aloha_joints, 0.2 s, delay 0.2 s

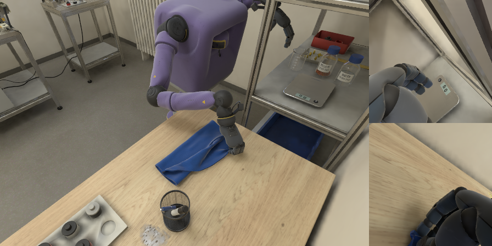R joints 40 51 -23 96 32 -83 45, 565 -452 916, -2 0 -100, 88 -47 -1, 0, tips 16 24 105, 26 38 105, 7 38 105. L joints 120 6 -83 94 77 -96 87, 469 -46 1176, 0 0 -100, -100 0 0, 83, tips 17 11 104, 26 -92 107, 7 -92 107. Torso joints 325. Camera 771 -931 1553, -49 52 -70, 74 67 -3
[2.103, 0.097, -1.451, 1.642, 1.350, -1.683, 1.520, 1.00, 0.017, 0.011, 0.104, 0.026, -0.092, 0.107, 0.007, -0.092, 0.107, 0.699, 0.887, -0.395, 1.669, 0.557, -1.446, 0.777, 0.00, 0.016, 0.024, 0.105, 0.026, 0.038, 0.105, 0.007, 0.038, 0.105, 0.325]

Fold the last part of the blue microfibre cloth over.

[2.104, 0.098, -1.450, 1.645, 1.350, -1.684, 1.521, 1.00, 0.017, 0.011, 0.104, 0.026, -0.092, 0.107, 0.007, -0.092, 0.107, 0.657, 0.927, -0.370, 1.767, 0.603, -1.399, 0.733, 0.00, 0.019, 0.052, 0.095, 0.026, 0.023, 0.095, 0.007, 0.031, 0.101, 0.325]
